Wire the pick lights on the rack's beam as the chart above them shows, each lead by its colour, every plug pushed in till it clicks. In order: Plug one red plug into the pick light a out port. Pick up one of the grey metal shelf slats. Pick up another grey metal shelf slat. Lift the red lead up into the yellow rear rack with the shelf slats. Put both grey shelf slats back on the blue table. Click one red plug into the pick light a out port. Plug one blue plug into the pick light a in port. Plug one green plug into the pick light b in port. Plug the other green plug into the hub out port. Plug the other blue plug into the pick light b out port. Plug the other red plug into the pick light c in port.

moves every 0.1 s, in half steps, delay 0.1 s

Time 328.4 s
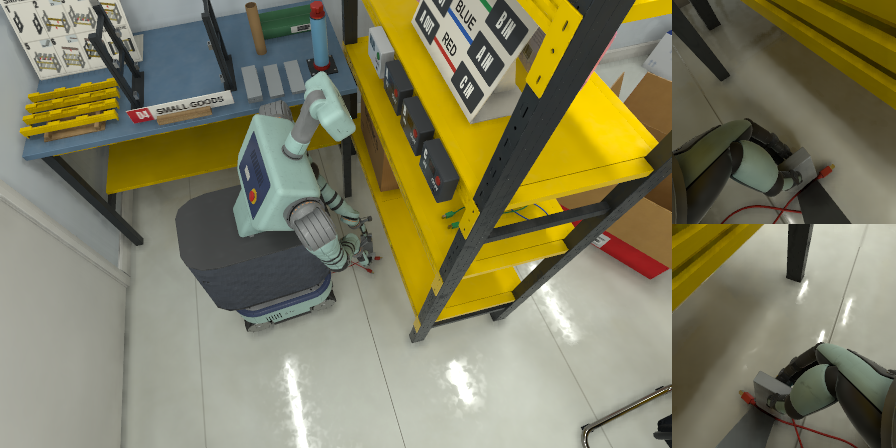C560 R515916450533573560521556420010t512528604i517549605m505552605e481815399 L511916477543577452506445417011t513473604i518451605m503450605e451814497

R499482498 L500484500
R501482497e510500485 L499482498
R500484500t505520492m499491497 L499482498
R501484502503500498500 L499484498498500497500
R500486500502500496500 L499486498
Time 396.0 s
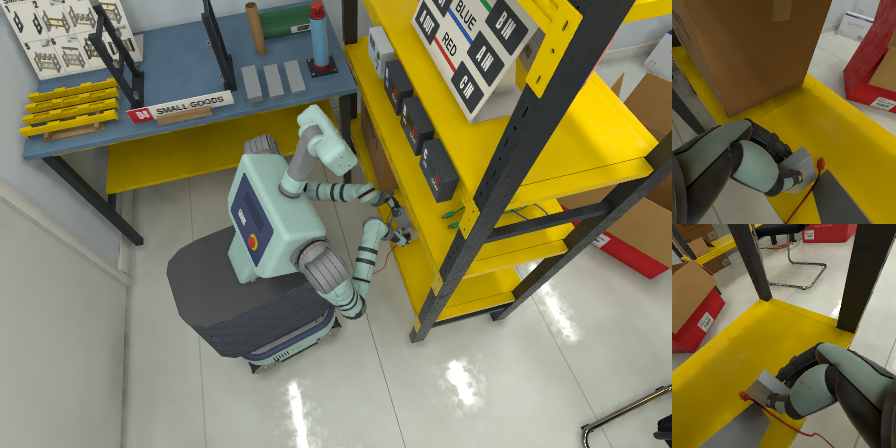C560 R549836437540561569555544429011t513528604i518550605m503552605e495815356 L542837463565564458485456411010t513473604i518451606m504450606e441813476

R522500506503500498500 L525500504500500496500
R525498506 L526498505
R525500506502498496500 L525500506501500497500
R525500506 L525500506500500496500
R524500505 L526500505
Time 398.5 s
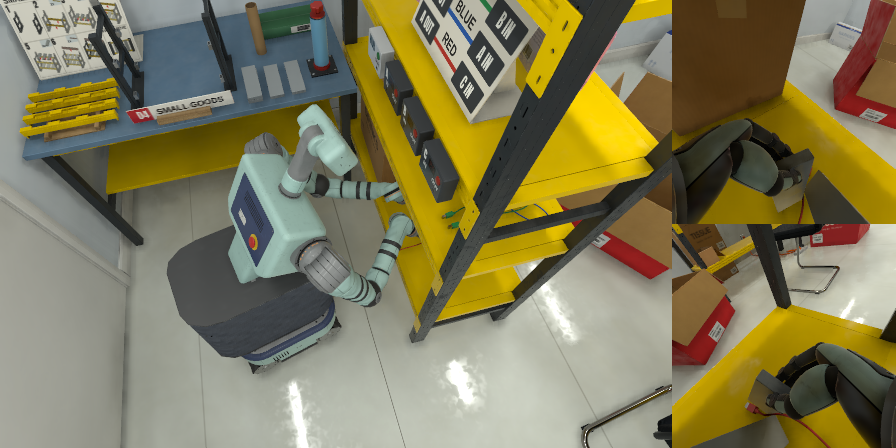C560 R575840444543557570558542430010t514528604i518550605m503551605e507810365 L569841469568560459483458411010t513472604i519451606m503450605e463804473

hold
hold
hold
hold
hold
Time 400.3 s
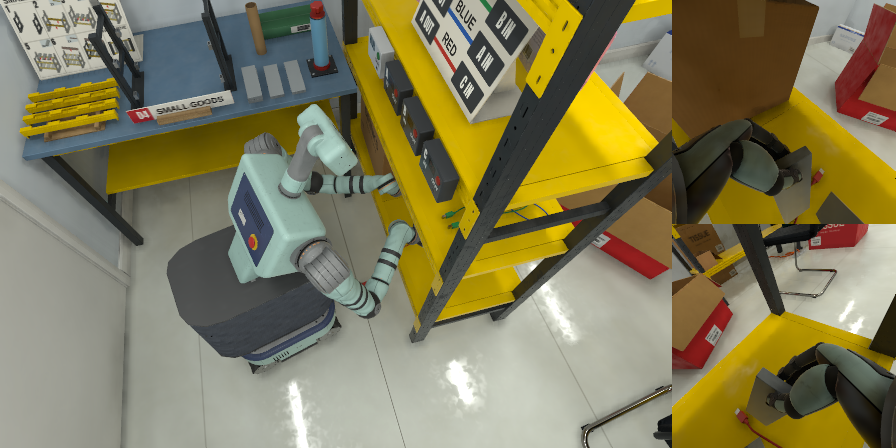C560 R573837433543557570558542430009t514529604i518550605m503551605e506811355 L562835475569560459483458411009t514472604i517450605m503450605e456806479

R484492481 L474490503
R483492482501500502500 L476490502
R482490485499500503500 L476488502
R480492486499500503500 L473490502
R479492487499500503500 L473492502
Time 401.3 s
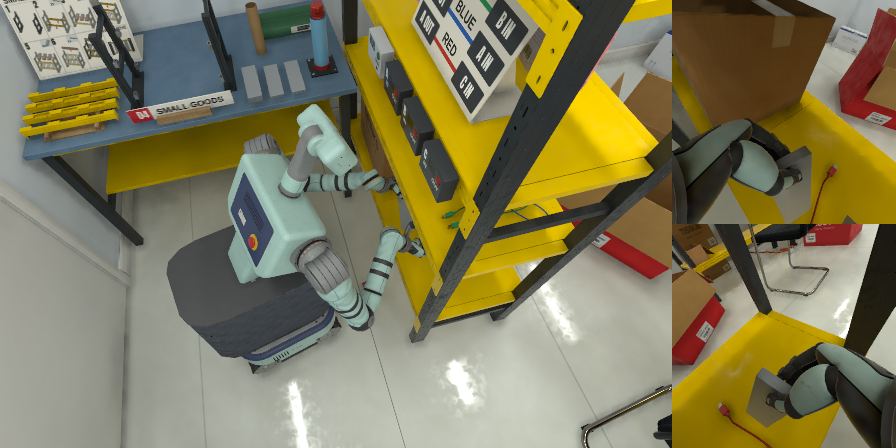C560 R563834424541559570556544430009t514529604i518550605m503551605e501812345 L548832477569560459483458411009t514472604i517450605m503450605e443810483

R471490487499500503500 L467490499
R470492488 L467490496
R469492490499500503500 L469490495
R472490491500500504500 L470492497
R474490492 L475492496t500481493
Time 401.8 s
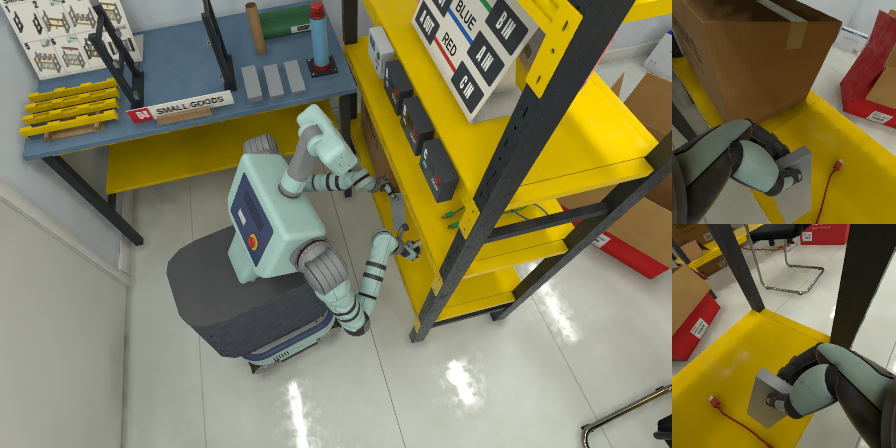C560 R555833420539561569555545429009t514529604i518550605m503551605e497812341 L539830476569560459483458411009t514472604i517450605m503450605e436812484

R479492496499500503500 L479494496
R486496496 L485494497
R493496500 L492496498
Rt500519492m501492496
hold
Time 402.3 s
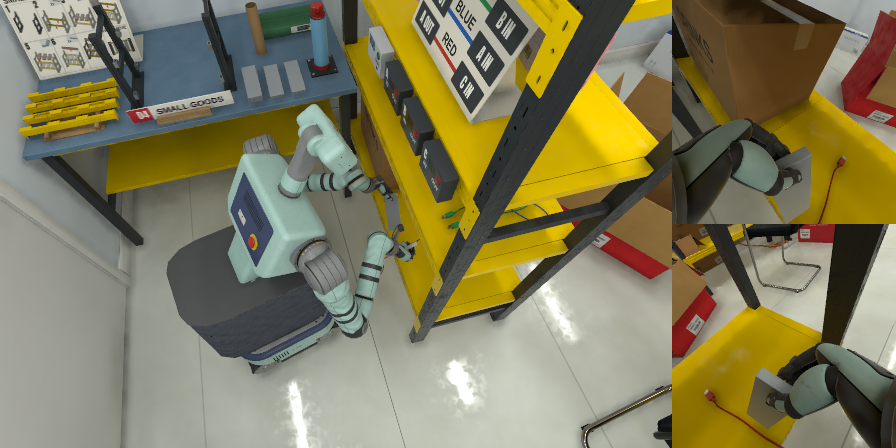C560 R550832419537562569553546429009t514529604i518550605m503551605e495812340 L534830475569560459483458411009t513472604i517450605m503450605e431812484

R499496498
hold
hold
B499500502
B496498510
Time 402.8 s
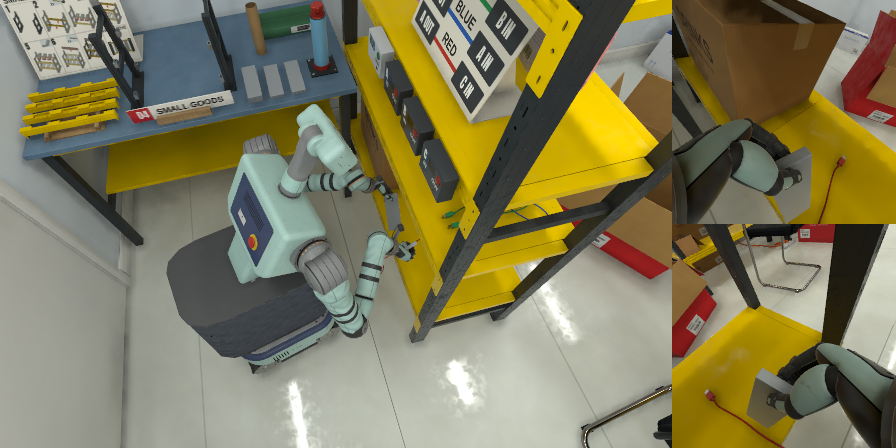C560 R550832419537562569553546429009t513529604i518550605m504551605e495812340 L534830475569560459483458411009t513472604i517450605m503450605e432812484

B491497520
L497494499502500499500 B486495531
B482493541
B478492549
B474490557
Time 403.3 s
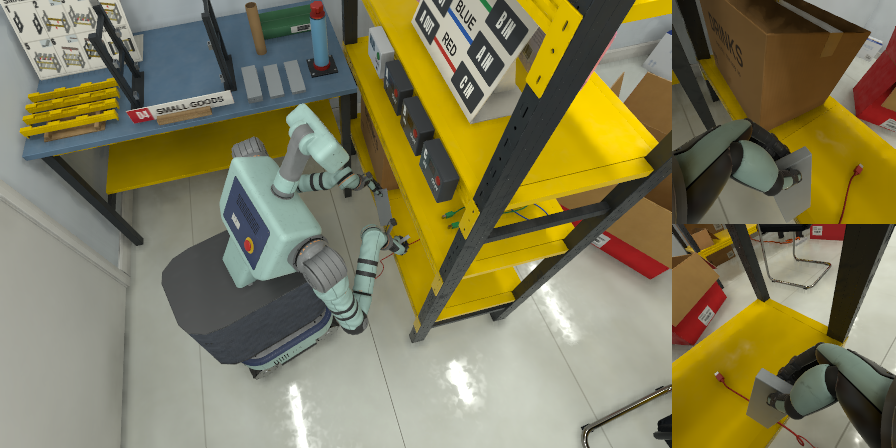C560 R542832427531562572560546434009t513529604i518550605m504551605e496812343 L521830482572560466491459409009t513472604i517450605m503450605e418812481

B471488564
B469488570
Lt500481493 B467487574
B465486576
B465486577
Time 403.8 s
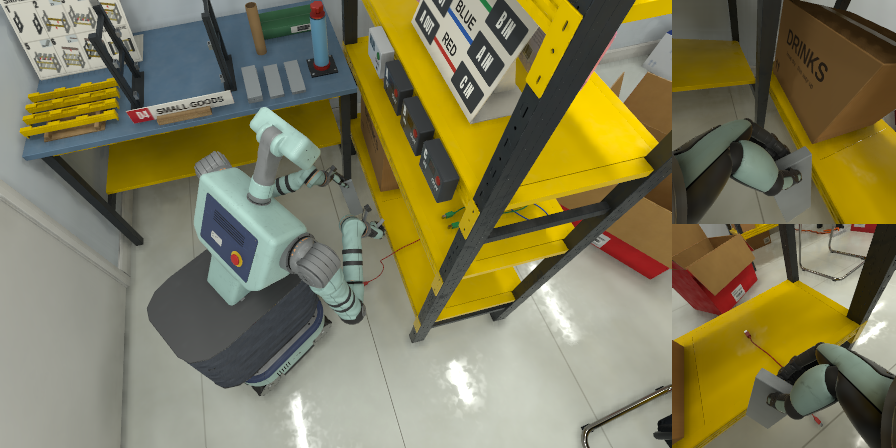C560 R518832445512562577574546451009t513529604i518550605m504551605e494812352 L484830492579560485514459410009t513472604i517451605m503450605e384812466

Rt502518493i499488496 B466486577
B467486575
B468487571
B470488566
B473490560
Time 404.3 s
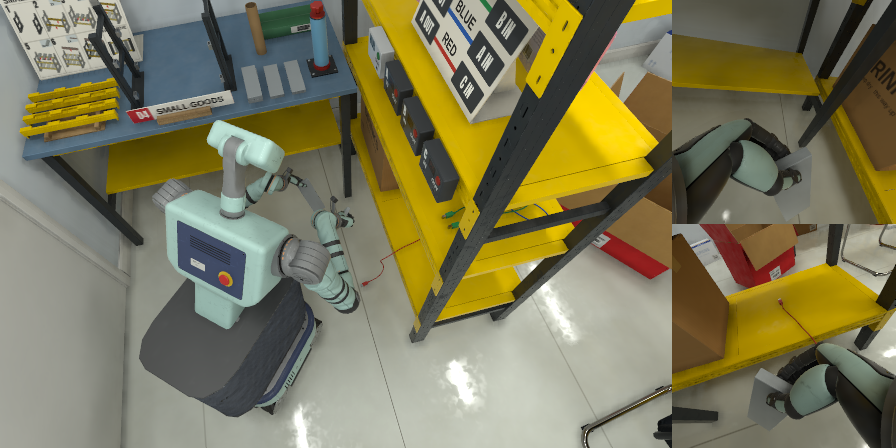C560 R486832456489562577585546475009t513529604i518550605m504551605e489812360 L439830492580560508540459418009t512472604i517451605m503450605e352812438

B477491553
B480492544
B484494534
B489496524
B494498514
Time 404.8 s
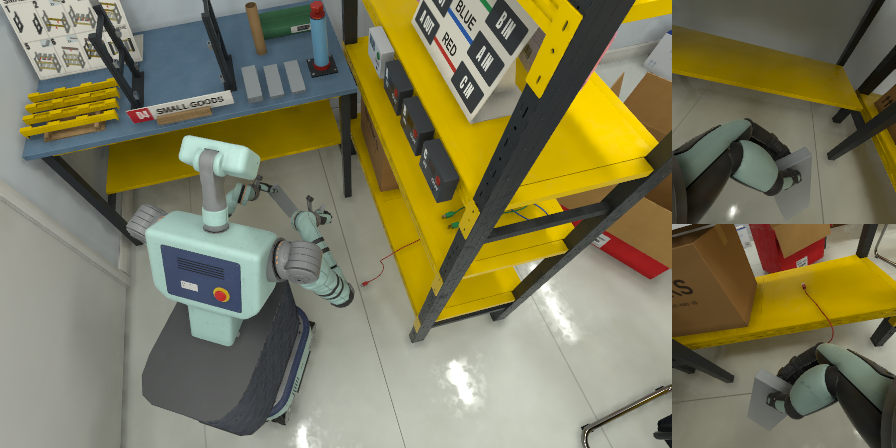C560 R463832459474562574588546492009t513529604i518550605m504551605e485812365 L411830485577560523555459427009t512472604i517451605m503450605e335812415

hold
hold
R499496498
hold
hold
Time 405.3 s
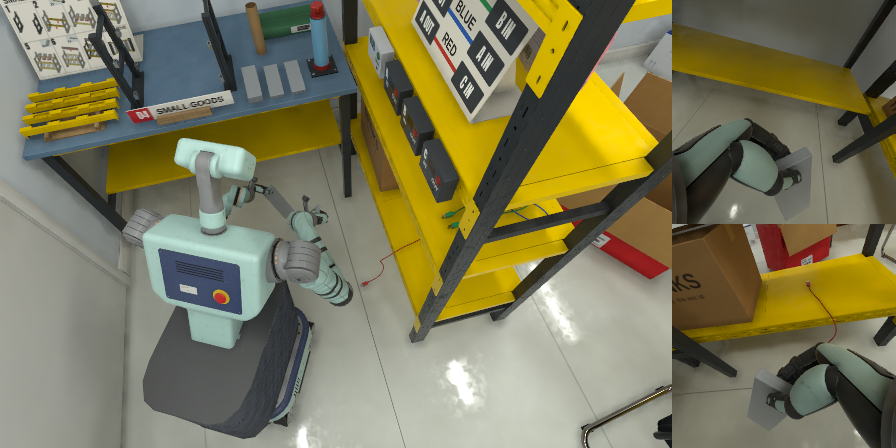C560 R460832459473562573589546494009t513529604i518550605m504551605e485812366 L407830484576560525556459429009t512472604i517451605m503450605e333812412

hold
R500496500498498497500 L497496499502500503500
R501496502496496493500 L495498499504500507500
R502496503497492490500 L492500498506502510500
R503496505495490487500t502518493i498487495 L488500495508502514500
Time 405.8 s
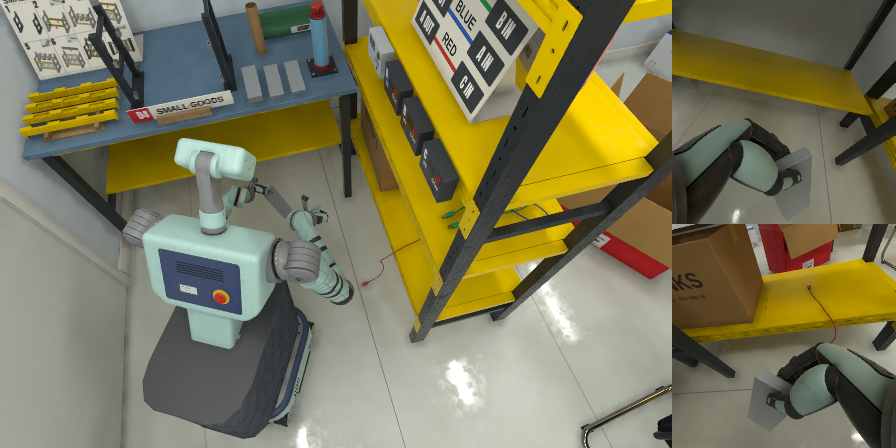C560 R461832459473565571590543495009t513529604i518550605m504551605e485812367 L406830484574562526558462428009t512472604i517451605m503450605e333812412

R504496507492488482500 L485500495509502516500
R504498507491486480500 L485500497510502517500
R506496506491484480500 L486500496511502519500
R506494506489484481500 L486500496512502521500
R504496507489486481500 L485498495512502521500
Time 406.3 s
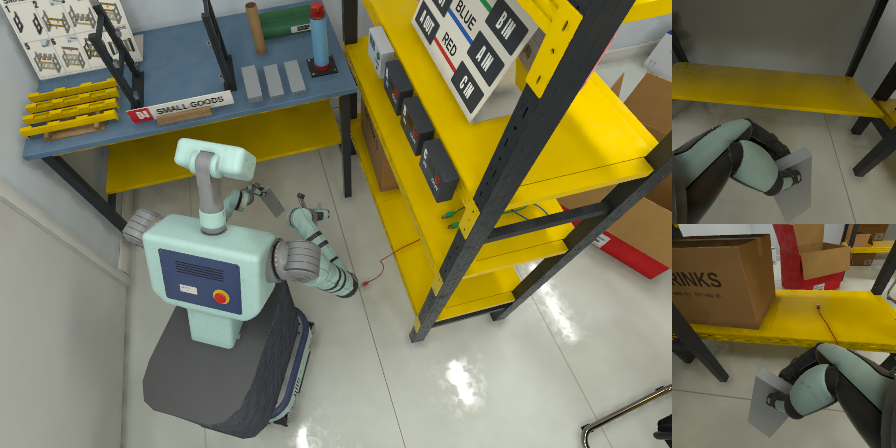C560 R462832461477575562596526505009t513529604i516550605m504551605e489810373 L402831484563571531561480423009t512472604i517451605m503450605e331811413

R502496508492486482500 L485498495511502519500
R502496508492484482500 L488498495511504519500
R504496507491484480500 L490496494511502519500
R503496505491486480500i501487495m499493498 L491496496511502519500
R501494506491486480500 L493498495512502521500
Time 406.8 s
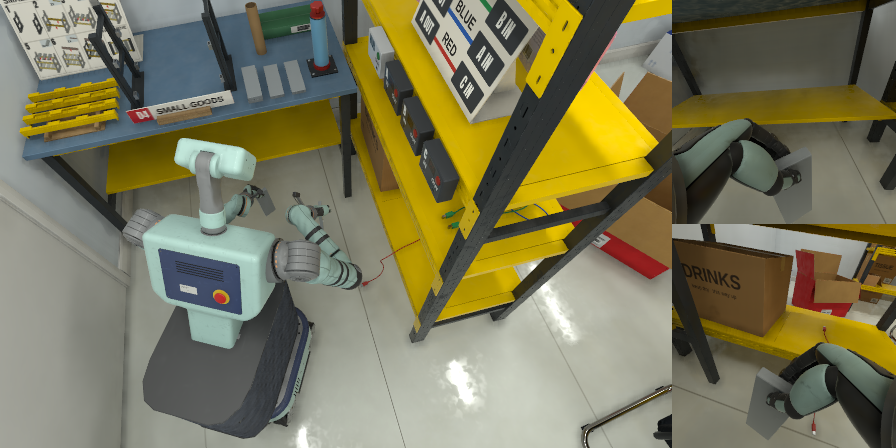C560 R464833463484584551598509517009t514529604i516550605m504550604e493807379 L398831483549578539561500421009t512472604i517451605m503450605e329811414

R499494505489484481500 L493496495512502521500
R499494505491486480500 L494496494511502519500
R500494507491486480500 L495498496514504515500
R499494505491486480500 L495498496515508514500
R498494504496484481500 L495496496516510512500
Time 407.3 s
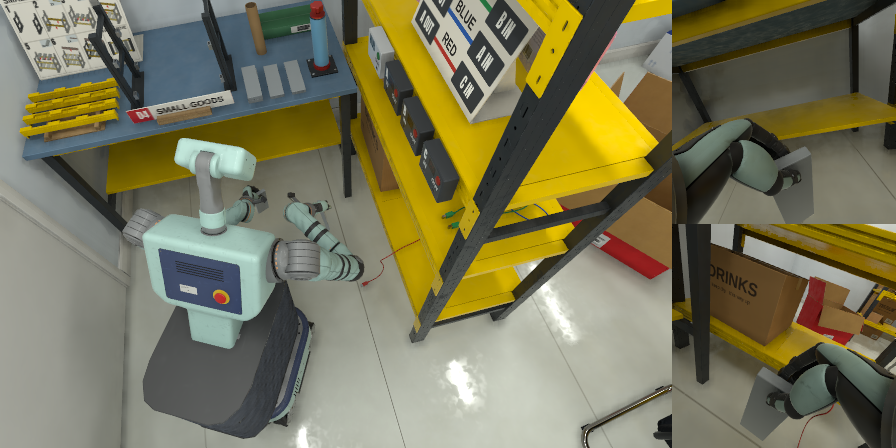C560 R465832465494591541595492531009t514529604i518550605m503550605e494805385 L396831483537580547557521420009t512472604i517451605m503450605e328811414

R497494502503484482500 L495496496518510508500
R497494502509484483500 L496494493518510508500
R497494502513484483500 L496492493519510510500
R497494502514484485500 L496492493519510510500
R497494499514484485500e513494495 L496492493518512508500
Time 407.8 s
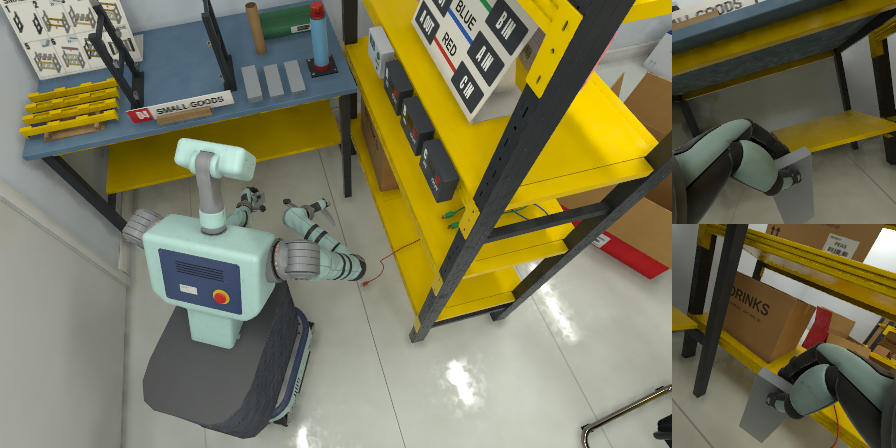C560 R465832466504589546586474543009t514529604i518550605m503550605e496804385 L394830482534575557546540421009t512472604i517451605m503451605e324810412

R497492499513484483500 L496490493518512508500
R498490501513484483500 L498490492518510508500
R498490501514484485500t500518493m501493496 L498490492518510508500
R497490499516484484500 L499488491519510510500
R497488499516484484500 L498488492521510508500
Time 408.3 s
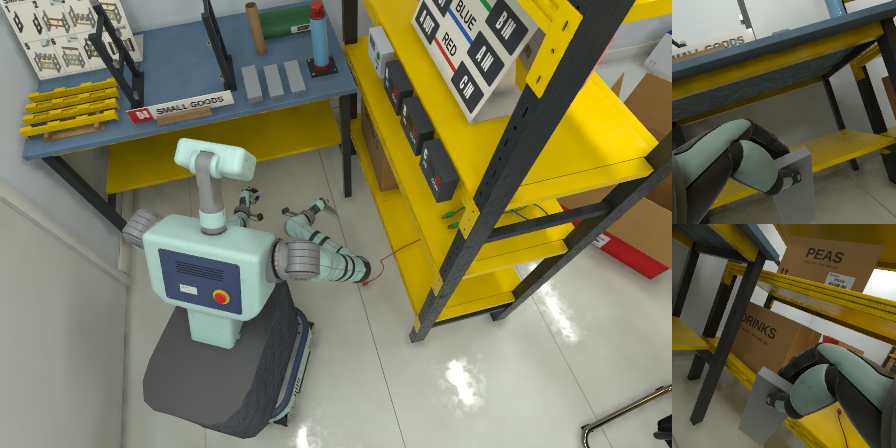C560 R464830467509581558573455551009t514529604i518550605m503550605e500802383 L394828481535567566534556425009t512472604i517451605m503451605e319809411

R498488501513484483500 L497488490518512508500
R498488501513484483500 L499486491518512508500
R499486503514484485500 L498484492518510508500
R498486501513484483500 L499486491518510508500
R498486501513484483500 L499486491519510510500
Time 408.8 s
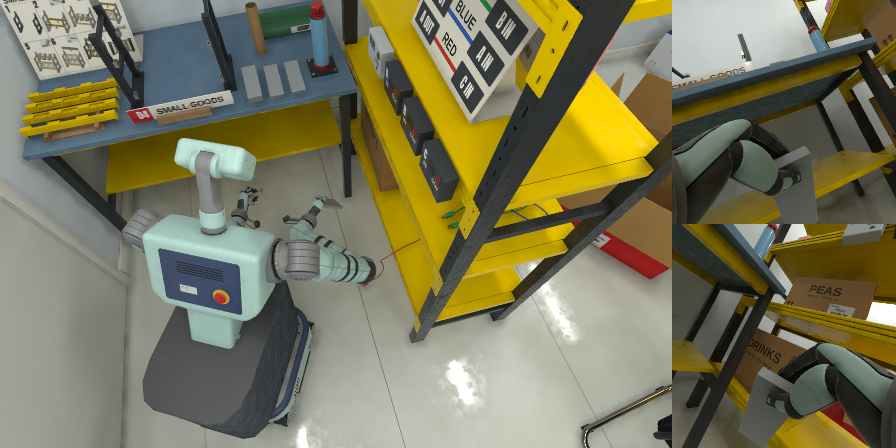C560 R464827469511571570556438554009t513529604i518550605m504550605e504800381 L394824479537557573521571433008t512472604i517451605m503451605e314807411

R497486502514484485500 L498484492519510510500
R498484504514484485500 L500482493518512508500
R499482503515484482500 L502482492520508507500
R498482504516484484500 L506478490522504506500
R499482505516484488500i499486494 L512472488524504505500
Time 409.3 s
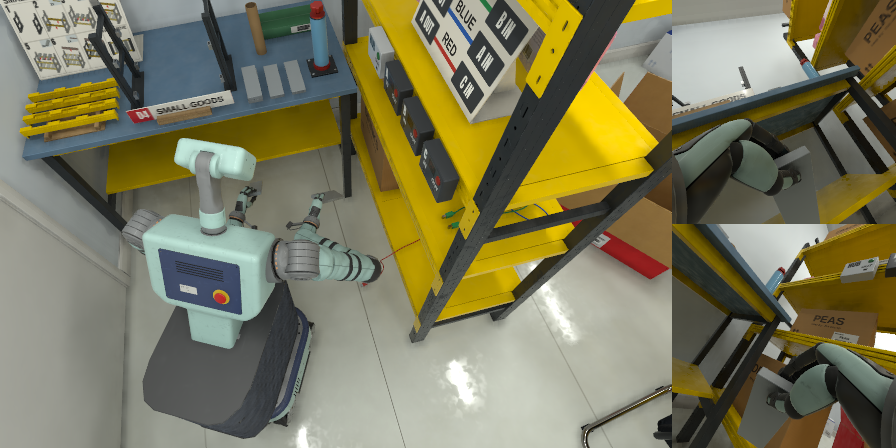C560 R464823470510559580536423552008t513529604i518550605m504550605e508797381 L394819478540546579510584447008t512472604i517451605m503451605e311805412

R499480505518482492500 L519466489523502503500
R501476506519482493500 L526458489523502503500
R502472508519482493500e518476515 L529450490524502505500
R502466511519482493500 L531448489524502505500
R502462511520482495500 L530446492524502505500e523504516
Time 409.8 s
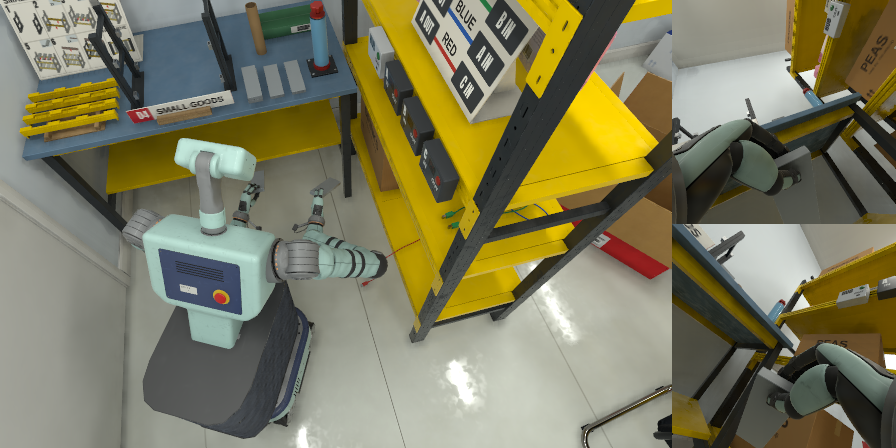C560 R463816473500544590522412543008t513529604i519550605m504550605e513791383 L401808475540529587505594466008t513472604i517450605m503451605e315807411

R502460511520482495500 L531444494523502503500
R503458512520484495500 L531444494524502502500
R503454512522484494500 L529444495525500504500
R503452512521482492500 L530444496524500505500
R501450513519482493500 L527444498521502504500e521494532
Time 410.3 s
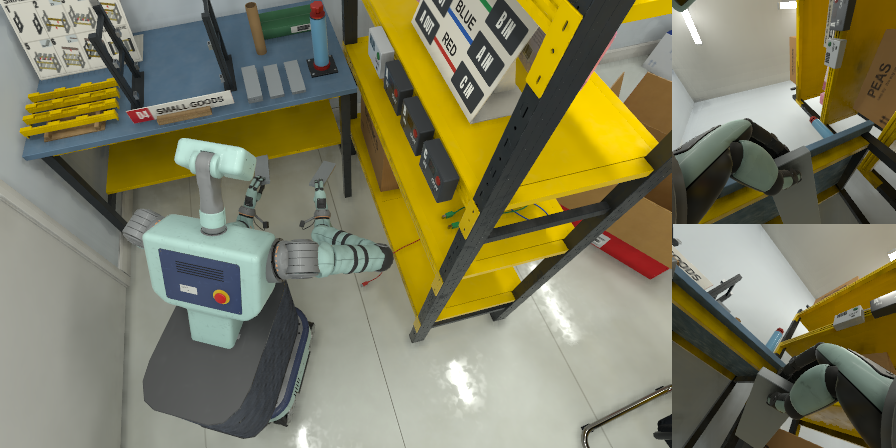C560 R463805477486526596511405528008t513529604i519550605m504550605e518785386 L410792474540511591501599488008t513472604i517450605m503451605e321808415

R500448512520482495500 L523444503518502503500
R499448514520482495500 L521444504513500502500
R500448516520482495500e508470525 L519442505507498500500
R504446514520484495500 L516438504507498500500
R504444514517486497500 L514438501507500500500
